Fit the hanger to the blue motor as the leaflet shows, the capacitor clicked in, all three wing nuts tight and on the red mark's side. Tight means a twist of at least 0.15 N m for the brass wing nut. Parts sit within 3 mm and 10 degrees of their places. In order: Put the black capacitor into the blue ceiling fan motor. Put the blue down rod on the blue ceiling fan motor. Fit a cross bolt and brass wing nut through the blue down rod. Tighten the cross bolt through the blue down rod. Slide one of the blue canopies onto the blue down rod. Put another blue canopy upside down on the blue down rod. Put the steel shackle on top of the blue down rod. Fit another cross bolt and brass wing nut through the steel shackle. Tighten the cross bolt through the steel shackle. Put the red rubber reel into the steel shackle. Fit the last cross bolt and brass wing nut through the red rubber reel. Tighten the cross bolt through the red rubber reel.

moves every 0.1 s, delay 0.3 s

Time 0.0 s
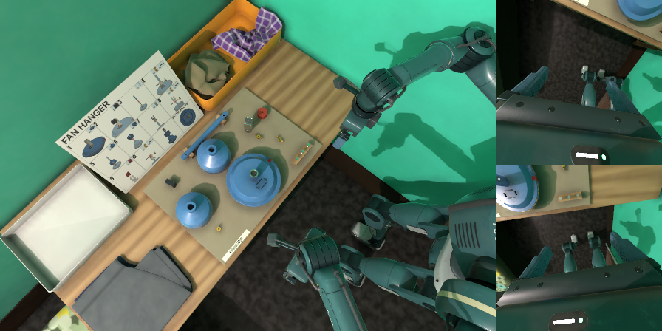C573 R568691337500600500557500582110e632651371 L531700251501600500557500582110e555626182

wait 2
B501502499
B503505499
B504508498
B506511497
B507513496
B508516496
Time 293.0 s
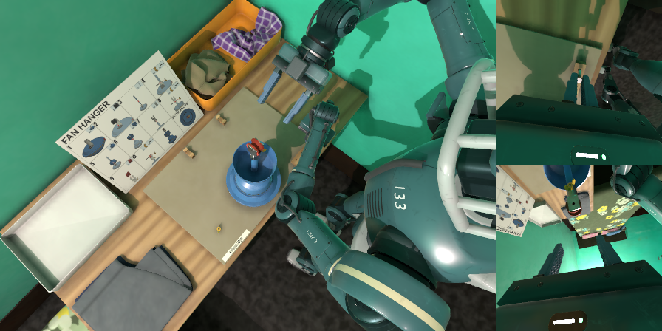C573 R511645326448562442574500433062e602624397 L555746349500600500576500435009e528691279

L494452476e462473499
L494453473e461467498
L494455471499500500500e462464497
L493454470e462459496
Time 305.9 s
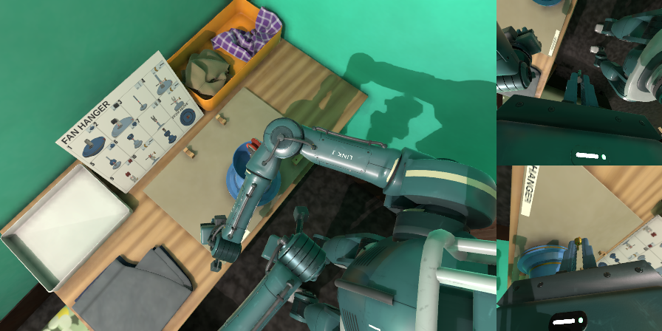C573 R473732278479590538402480492012e519649314 L520681249500600500590500457009e473635191

R509448512489503508500
R509448514489503508500e532475532
R510448515488503508500
R512449516488503507500
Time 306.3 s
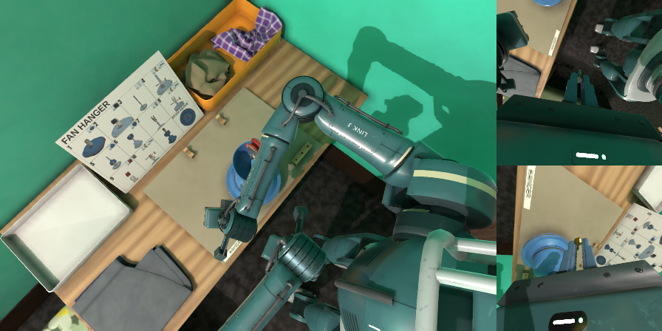C573 R476710282467591526406466500012e528637331 L520681249500600500590500457009e473635191

R513450517489503507500
R514451518489503507500
R515452520488503506500
R516452522488503506500
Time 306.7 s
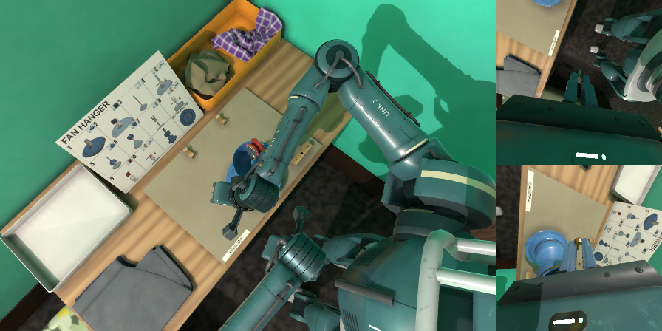C573 R480690287459590513410457509012e543628344 L520681249500600500590500457009e473635191

R518454523488503506500e551495516
R519456524488503505500
R520457526487502505500
R522460529487502505500
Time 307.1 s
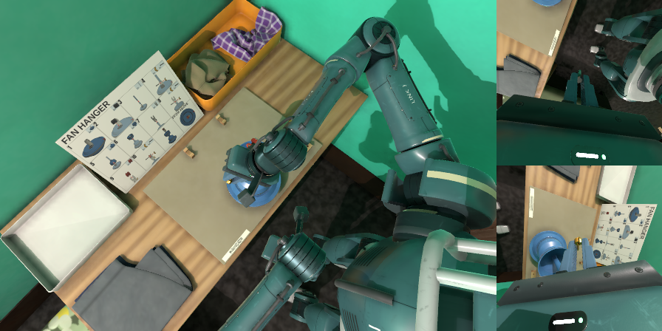C573 R486669295450587500415451521012e563625354 L520681249500600500590500457009e473635191

R524465532487502505500
R526470535487502505500
R528482537486502505500
R528497537486501504500
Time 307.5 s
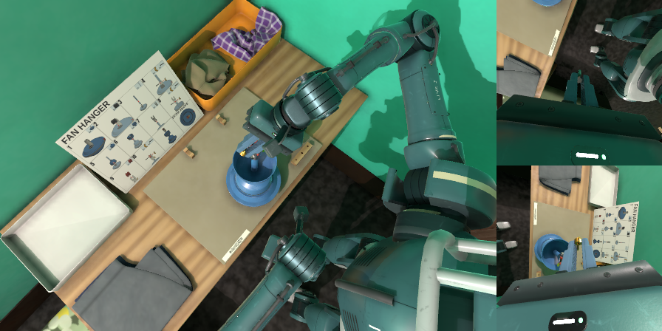C573 R496649307442580485421449535012e585626358 L520681249500600500590500457009e473635191

R524517533486501504500
R518533526485501504500
R512545516485501504500e538515484 Le499500500
R506550509485500503500e527511487
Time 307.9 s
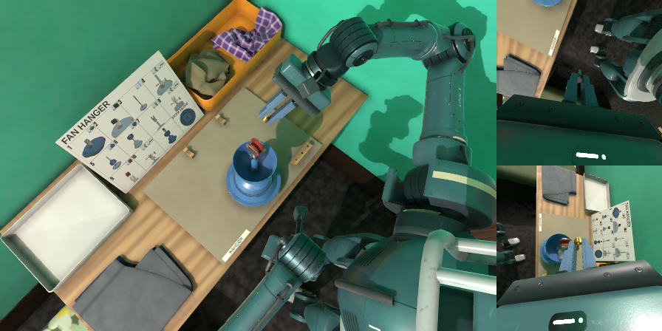C573 R507641322436571472426452547011e608633356 L520681249500600500590500457009e473635191

R501552502485500503500e515506492
R498551499486500503500e506502496
R496538495490500502500
R493522492494499502500
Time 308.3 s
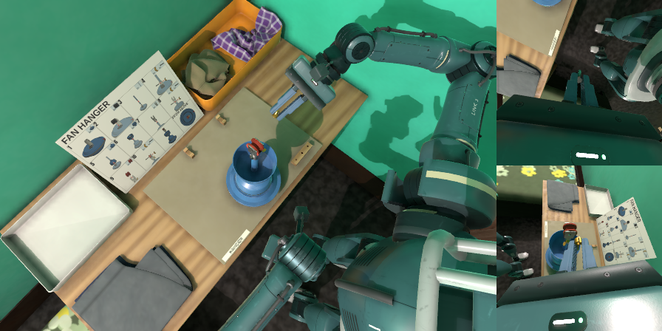C573 R513658330432560458429459557011e624640350 L520681249500600499590500457009e473635191

R492509490
R492503490499500500500
R495500493
R497499497
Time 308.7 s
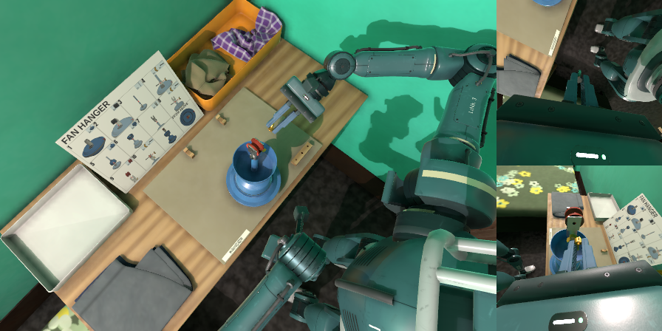C573 R512674328430550449430465563011e624640350 L520681249500600499590500457009e473635191

hold
hold
hold
hold
